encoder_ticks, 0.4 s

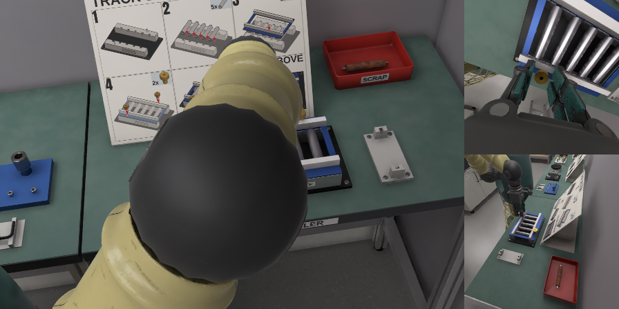R joints 151 16 38 113 144 56 167, 619 -28 934, 1 1 -100, 90 -43 0, 35. Torso joints 430. Camera 219 -543 1700, 38 55 -74, 77 -63 -7
3763,2231,2483,3339,3685,2687,3949,35,430

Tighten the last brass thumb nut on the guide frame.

3725,2273,2536,3338,3623,2725,3743,35,430
